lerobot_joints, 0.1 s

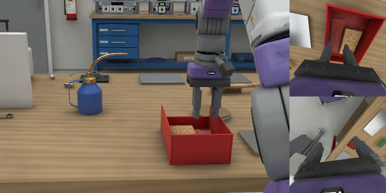R joints -43 32 -10 67 -11 93 35, 429 25 1234, 0 0 -100, 0 100 0, 94. L joints 24 22 -22 99 -9 47 7, 349 493 970, 0 0 -100, -71 71 0, 36. Torso joints 247. Camera -361 77 1273, 72 62 -31, 66 -75 2
{"right_j1.pos": -42.7, "right_j2.pos": 32.0, "right_j3.pos": -9.6, "right_j4.pos": 67.2, "right_j5.pos": -11.4, "right_j6.pos": 92.6, "right_j7.pos": 34.7, "right_grip.pos": 100, "left_j1.pos": 23.7, "left_j2.pos": 21.7, "left_j3.pos": -21.9, "left_j4.pos": 99.0, "left_j5.pos": -9.0, "left_j6.pos": 47.1, "left_j7.pos": 7.2, "left_grip.pos": 38, "t1.pos": 246.7}

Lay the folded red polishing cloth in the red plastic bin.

{"right_j1.pos": -42.7, "right_j2.pos": 32.0, "right_j3.pos": -9.6, "right_j4.pos": 67.2, "right_j5.pos": -11.4, "right_j6.pos": 92.6, "right_j7.pos": 34.7, "right_grip.pos": 100, "left_j1.pos": 21.9, "left_j2.pos": 17.3, "left_j3.pos": -22.3, "left_j4.pos": 96.3, "left_j5.pos": -10.2, "left_j6.pos": 54.4, "left_j7.pos": 7.7, "left_grip.pos": 47, "t1.pos": 246.6}
